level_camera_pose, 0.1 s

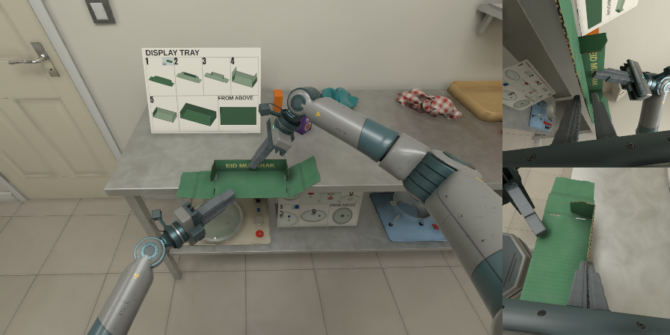R 7 557 555, -50 87 -1, -1 0 100, 1. L -64 591 448, 73 0 68, 0 -100 1, 20. Base. Head 0 46. Camera 1452, 0 72 69, 100 0 0
R502639389450587499499500600001 L484648362573500568500400501020 B500500500 E500500

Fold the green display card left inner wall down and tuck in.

R502639389450586499498500600000 L478648356573500568500400501020
